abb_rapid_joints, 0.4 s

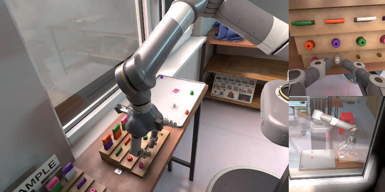R joints 12 58 73 103 145 -86 26, 487 318 53, -1 -6 -100, -17 -98 6, 20, tips 0 -22 176, 30 121 161, 0 20 178, -30 124 157. Torso joints 731. Camera 271 692 552, 40 -72 -56, -90 -44 -8
MoveAbsJ [11.5,58.0,73.0,102.7,144.6,-85.7,25.6], vmax, fine, tool0;
g_MoveTo 19.6;
Set_thumb [0.0,-22.5,176.2];
Set_index [30.3,120.6,160.7];
Set_middle [0.0,20.5,178.0];
Set_ring [-30.3,124.2,157.1];
Set_torso [731.0];

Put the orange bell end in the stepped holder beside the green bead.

MoveAbsJ [12.1,57.3,74.5,102.4,146.1,-87.6,25.9], vmax, fine, tool0;
g_MoveTo 19.8;
Set_thumb [0.0,-22.6,176.1];
Set_index [30.3,125.6,156.6];
Set_middle [0.0,19.8,178.1];
Set_ring [-30.3,124.7,156.6];
